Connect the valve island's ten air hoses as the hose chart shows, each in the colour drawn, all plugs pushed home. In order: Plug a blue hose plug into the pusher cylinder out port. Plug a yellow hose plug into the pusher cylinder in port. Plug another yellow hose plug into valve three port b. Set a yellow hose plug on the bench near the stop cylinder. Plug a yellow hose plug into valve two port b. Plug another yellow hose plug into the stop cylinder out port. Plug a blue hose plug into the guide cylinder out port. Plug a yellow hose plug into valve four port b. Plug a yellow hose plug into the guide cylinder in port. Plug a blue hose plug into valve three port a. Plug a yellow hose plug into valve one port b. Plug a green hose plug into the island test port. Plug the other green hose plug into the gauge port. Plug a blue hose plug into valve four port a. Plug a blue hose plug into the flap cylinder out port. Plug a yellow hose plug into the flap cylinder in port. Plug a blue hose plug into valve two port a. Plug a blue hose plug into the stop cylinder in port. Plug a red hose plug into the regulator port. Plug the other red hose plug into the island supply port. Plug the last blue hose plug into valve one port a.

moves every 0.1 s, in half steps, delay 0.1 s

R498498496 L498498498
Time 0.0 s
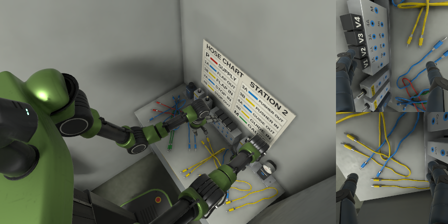C558 R553780331500600500591500542126t500425646i512574647m488574647e506695286 L523779393544588520420548463126t500575645i512426647m488426647e434725351

B500505504
B501516513
B502531525
R491496509 B502541533
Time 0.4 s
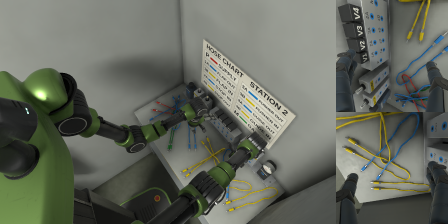C558 R551780338500600501590500544126t500425646i512574647m488574647e506695290 L518779398543588522421548461126t500575645i512426647m488426647e431725354

B502545536
B502541533
B502530524
B501514512
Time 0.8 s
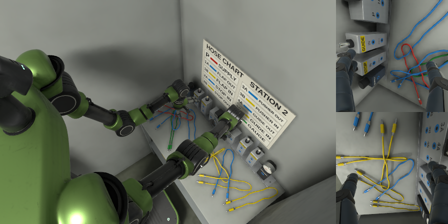C558 R535780372501600499585500553126t500425646i512574647m488574647e497695317 L497780429541588525426548453126t500575645i512426647m488426647e416725373

hold
hold
hold
hold
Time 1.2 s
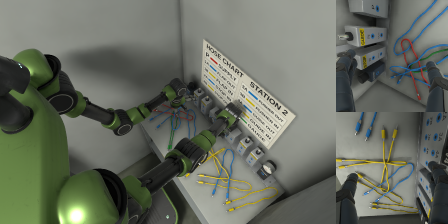C558 R535780371500600500584500554126t500425646i512574647m488574647e495696321 L496779428540588526426548453126t500575645i512426647m488426647e413725376

hold
hold
hold
hold
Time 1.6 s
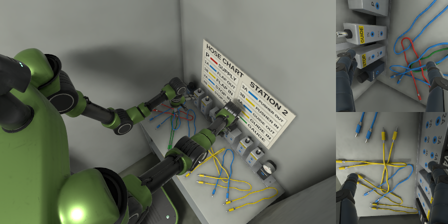C558 R534780374500600500584500554126t500425646i512574647m488574647e495695322 L495779431540588526426548452126t500575645i512426647m488426647e413725376

hold
hold
hold
hold
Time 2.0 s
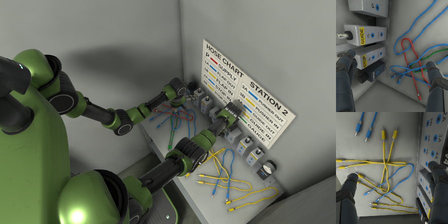C558 R534780373500600500584500554126t500425646i512574647m488574647e495695321 L496779430540588526426548452126t500575645i512426647m488426647e413725376

hold
hold
hold
hold
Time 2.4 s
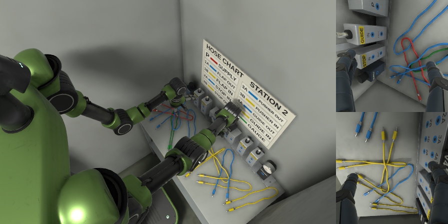C558 R534780374500600500584500554126t500425646i512574647m488574647e495695321 L495779430540588526426548452126t500575645i512426647m488426647e413725376

hold
hold
hold
hold
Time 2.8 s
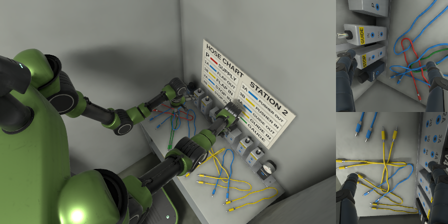C558 R534780373500600500584500554126t500425646i512574647m488574647e495695321 L495779430540588526426548452126t500575645i512426647m488426647e413725376

hold
hold
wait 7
R498500496502500498500 L493496493500494500500t500498500i500502500m500502500
R498506496503500494500t500501500 L486496486500486500500t500495502i500504502m500504502
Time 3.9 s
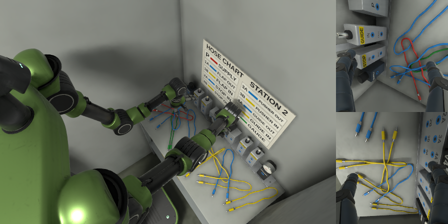C558 R534780373500600500584500554126t500425646i512574647m488574647e495695321 L495779430540588526426548452126t500575645i512426647m488426647e413725376

R495518491512502482500t500504501i500497501m500497501 L479494478500474498500t500497500i500503500m500503500
R492526481519502471500t500503500i500497500m500497500 L472492473500468496500t500496500i500504500m500504500
R492534453522510469500t500504500i500496500m500496500 L468490472498462496500i500508499m500508499
R503536425521520475500t500505499i500495499m500495499 L466490470498460496500t500495499i500504499m500504499
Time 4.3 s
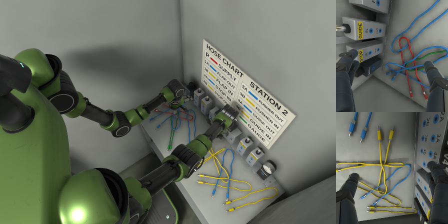C558 R534783373509599505584489553126t500428646i512572647m488572647e488705315 L492779427537587531434548443123t500571646i512430647m488430647e410727374

R516536401516530486500t500511499i500489499m500489499 L468490470496458497500t500491500i500506500m500506500
R527530392515536494500t500511500i500489500m500489500 L472492471493458495500t500490502i500505502m500505502
R529526390512538499500t500511500i500489500m500489500 L473494475489456495500t500497500i500504500m500504500
R527520390512538500500t500506500i500498500m500498500 L473494479487458496500t500496499i500510499m500510499
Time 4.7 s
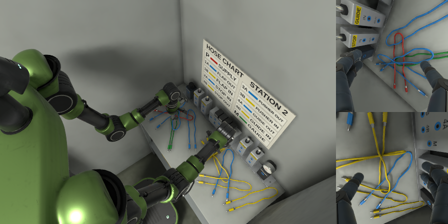C558 R536789357522596514589474537105t500438646i512561647m488561647e478720297 L486777422530588537452548427108t500562646i512437647m488437647e404729370

R525518390510538503500t500510501i500492501m500492501 L473494479485458496500t500492499
R522520388511538505500t500503500i500496500m500496500 L473494481484460498500t500490499i500510499m500510499
R522526388509538507500t500510499i500489500m500489500 L474496483482460498500t500489500i500505500m500505500
R521534391507536509500t500510495i500490498m500490498 L476498485480460499500t500495500i500507500m500507500
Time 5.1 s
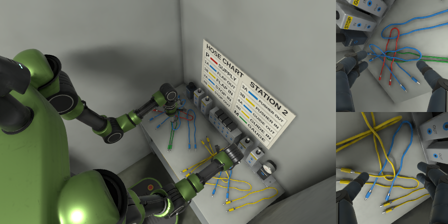C558 R541793337524596515596474513088t500448646i512553647m488553647e473725284 L482776419522590537475542413089t500554646i512448646m488448646e401730368

R521542397504534514500t500511493i500489495m500489495 L476498489480462499500t500490500
R518548403501532522500t500514485i500488489m500488489 L477498491480462500500t500494500i500507500m500507500
R516544419499528524500t500512487i500487485m500487485 L477498495478462501500t500493500i500507500m500507500
R512538434495524523500t500511491i500489489m500489489 L477498497476462503500t500492499i500508500m500508500
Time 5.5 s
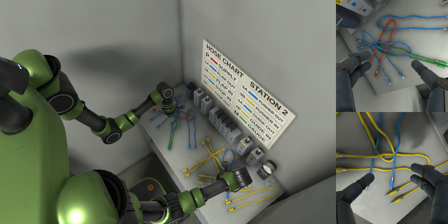C558 R545800318519597514598482491061t500461638i512540642m488540642e473726277 L477776416515594530498531405073t500544646i512455646m488455646e399730368

R506530453494518519500t500510497i500490494m500490494 L478498499476464503500t500496500i500504500m500504500
R504520465496512515500t500502499i500499498m500499498 L478498499476464505500t500494500i500510500m500510500
R501510480497506508500t500508497i500494498m500494498 L478498501476464505500t500489500i500512500m500512500
Rt500503500i500495500m500495500 L478498503474464505500t500495500i500504500m500504500
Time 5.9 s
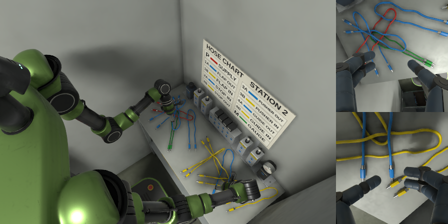C558 R547807308507599510598495479037t500473630i512527631m488527631e480724276 L473776416507598518520516403059t500538645i512462646m488462646e399730369

Rt500506498i500495499m500495499 L480500504476468505500t500489498i500507499m500507499
Rt500499501i500500501m500500501 L482500504480472504500t500496500i500504500m500504500
Rt500503499i500498499m500498499 L486500504486478504500t500496500
Rt500499501i500500501m500500501 L490500503492482501500t500497501i500504501m500504501
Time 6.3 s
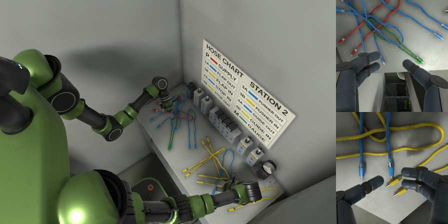C558 R547807307506599509597496478029t500477628i512524630m488524630e482724276 L470776416501600503541503409038t500527645i512472646m488472646e399729372

Rt500502499i500498499m500498499 L492498501t500496500i500504500m500504500
Rt500498501i500499500m500499500 L494498499498494500500t500497500i500505500m500505500
Lt500493498i500506498m500506498
L498500500500500500500t500500501i500501500m500501500
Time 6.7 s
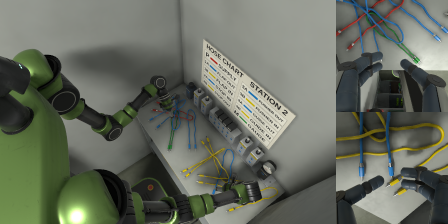C558 R547807307506599509597496478027t500478629i512522630m488522630e482724276 L469776416500600500547500412030t500524645i512476647m488476647e399729372

Lt500498500i500502500m500502500
Lt500502501i500499501m500499501
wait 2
L498498498
R498498498
L496498499
hold
L498498498
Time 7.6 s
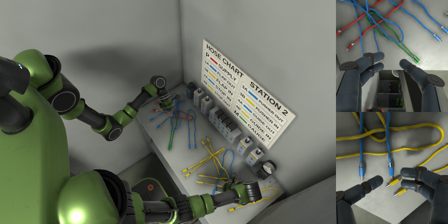C558 R547807307506599509597496478028t500476629i512522630m488522630e482724276 L469776416500600500547500412028t500523645i512478647m488478647e399729372

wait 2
Rt500499501i500501501m500501501
Rt500491508i500509508m500509508
Rt500474517i500526517m500526517
Rt500462516i500539516m500539516
Rt500462509i500541508m500541508
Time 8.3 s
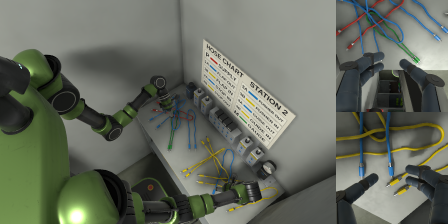C558 R547807307506599509597496478061t500460642i512538643m488538643e482724276 L469776416500600500547500412028t500523645i512478647m488478647e399729372

hold
Rt500485498i500514498m500514498
hold
hold
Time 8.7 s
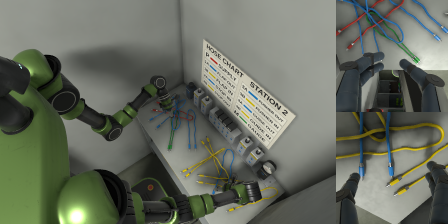C558 R547807307506599509597496478126t500427646i512573647m488573647e482724276 L469776416500600500547500412028t500523645i512478647m488478647e399729372

Rt500504500i500495500m500495500
R498498498498500500500t500509500i500491500m500491500
R496500499498500502500t500511500i500488500m500488500
R496500500496500502500t500510500i500489500m500489500
R496502500497500504500t500510500i500489500m500489500
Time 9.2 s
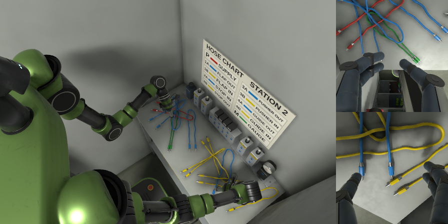C558 R547807307506599508597496478113t500434646i512564647m488564647e482723276 L469776416500600500547500412028t500523645i512478647m488478647e399729372

R498504500497500504500t500510500i500489500m500489500
R496508500497500504500t500510500i500489500m500489500
R496512500496500502500t500510500i500489500m500489500
R496524499496500502500t500510500i500489500m500489500
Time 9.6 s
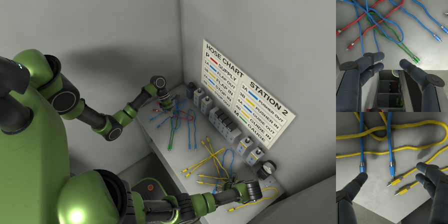C558 R546808307503600506597499478088t500446646i512551647m488551647e484722277 L469776416500600500547500412028t500523645i512478647m488478647e399729372

R498534498t500510500i500489500m500489500
R500538498t500510500i500488500m500488500
R502532498t500511500i500488500m500488500
R500524498t500512500i500488500m500488500
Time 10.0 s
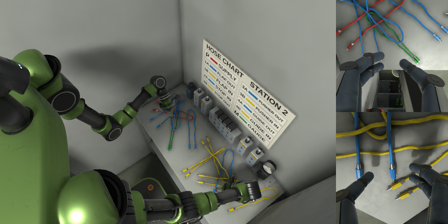C558 R546814307501600505597500478063t500458646i512538647m488538647e488720278 L469776416500600500547500412028t500523645i512478647m488478647e399729372

R500516500t500512500i500488500m500488500
Rt500513500i500489500m500489500
Rt500507500i500494500m500494500
Rt500507500i500496500m500495500
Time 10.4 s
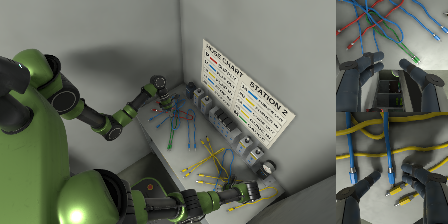C558 R547817307501600505597500478036t500472646i512524647m488525647e491719279 L469776416500600500547500412028t500523645i512478647m488478647e399729372

Rt500507498i500494499m500495499
Rt500516494i500487496m500488496
Rt500517493i500487495m500487495
R498498500t500497501i500503501m500502501
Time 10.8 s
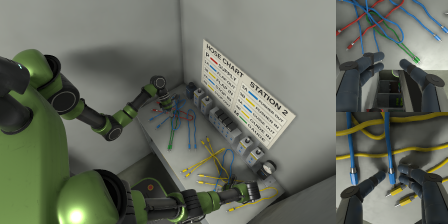C558 R546818307501600504598500478012t500485643i512514645m488515645e491719279 L469776416500600500547500412028t500523645i512478647m488478647e399729372

Rt500493503i500505502m500505502
Rt500499502i500500501m500500501
R498498500t500510497i500491498m500492498
R498498500t500515494i500488496m500488496
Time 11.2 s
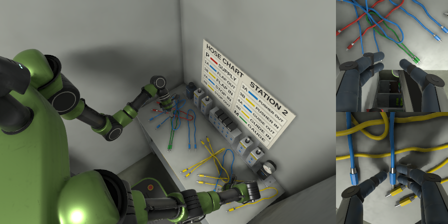C558 R546818307502600505598500478017t500482644i512516646m488517646e491719279 L469776416500600500547500412028t500523645i512478647m488478647e399729372

Rt500513494i500489496m500489496
hold
Ri500490496
Rt500510496
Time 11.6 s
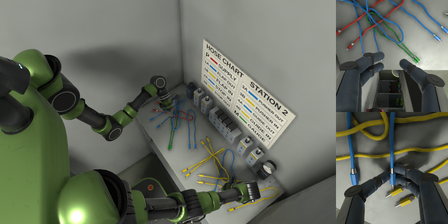C558 R546818307502600505597500478006t500489642i512512645m488513645e491719279 L469776416500600500547500412028t500523645i512478647m488478647e399729372

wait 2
R498494498
R498488498
R498482498
R498476498
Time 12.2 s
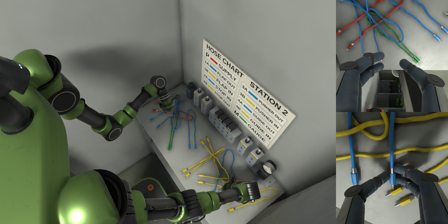C558 R546817307502600505598500478006t500489642i512512645m488513645e490719279 L469776416500600500547500412028t500523645i512478647m488478647e399729372

R496472499
R496470499
R498474500
R498480500
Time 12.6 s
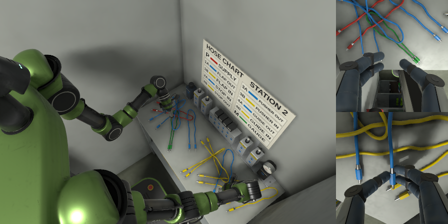C558 R546812307502600505598499478006t500489642i512512645m488513645e486721278 L469776416500600500547500412028t500523645i512478647m488478647e399729372

R498484500
R498488500
R498492498
hold
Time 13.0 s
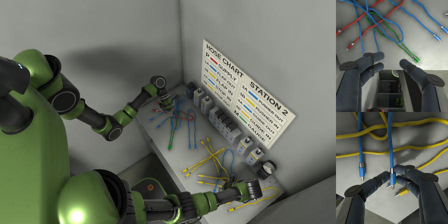C558 R546809307502600504597500478006t500489642i512512645m488513645e485722278 L469776416500600500547500412028t500523645i512478647m488478647e399729372

hold
hold
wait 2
R498498500
hold
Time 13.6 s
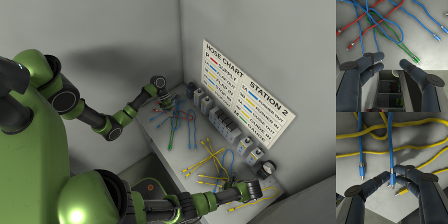C558 R546809307502600505597500478006t500489642i512512645m488513645e485722278 L469776416500600500547500412028t500523645i512478647m488478647e399729372

hold
hold
hold
hold
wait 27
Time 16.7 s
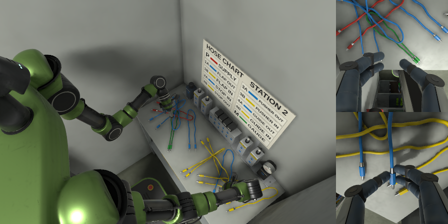C558 R546809307502600505597500478006t500489642i512512645m488513645e485722278 L469776416500600500547500412028t500523645i512478647m488478647e399729372

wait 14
R498494500500492498500 L498502498502500498500
R500490504501486496500 L500504500503500494500i500501500m500501500
R501484506503476492500 L504508500507500489500
R501480506504468487500 L506512501510500485500t500499500
R501478506506464481500 L508514501512500482500t500499500
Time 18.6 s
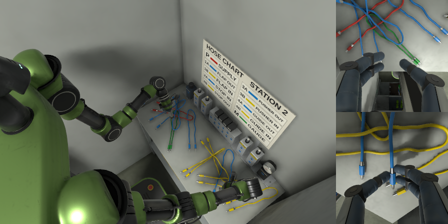C558 R547808308503600505599497485006t500489642i512512645m488513645e484722278 L469777416503600502547500412028t500523645i512478647m488478647e398730370

R501476508507464479500 L508516501512500482500t500499500
R503478508505464479500 L508514501512500482500t500501500
R505480509501464480500 L508514501512500482500t500500501
R505482509498462482500 L508514499512500482500t500500501
